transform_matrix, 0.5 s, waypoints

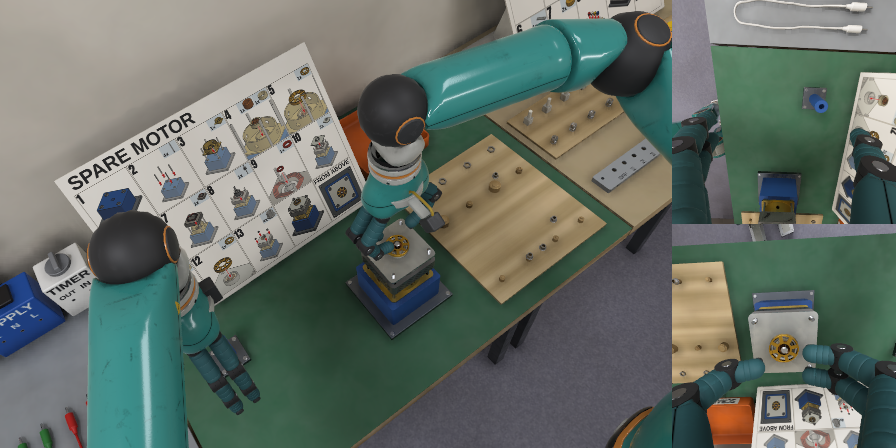R 523 -47 161, 0 0 -100, 24 97 0, 32, tips 0 -25 129, 12 24 131, -12 24 131. L 596 225 172, 0 0 -100, 97 -25 0, 126, tips 0 76 146, 12 -74 147, -12 -74 147. Base. Camera 277 262 778, 44 -36 -82, -75 -65 -11
right matrix: -0.971 0.241 0.000 0.523 0.241 0.971 -0.004 -0.047 -0.001 -0.004 -1.000 0.161; gripper: 0.032; thumb: 0.000 -0.025 0.129; index: 0.012 0.024 0.131; middle: -0.012 0.024 0.131
left matrix: 0.252 0.968 -0.005 0.596 0.968 -0.252 0.001 0.225 -0.001 -0.005 -1.000 0.172; gripper: 0.126; thumb: 0.000 0.076 0.146; index: 0.012 -0.074 0.147; middle: -0.012 -0.074 0.147
base: 0.000 0.000 0.000

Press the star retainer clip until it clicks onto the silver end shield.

right matrix: -0.971 0.241 0.001 0.523 0.241 0.971 0.000 -0.049 -0.001 0.000 -1.000 0.155; gripper: 0.008; thumb: 0.000 -0.012 0.129; index: 0.012 0.012 0.131; middle: -0.012 0.012 0.131
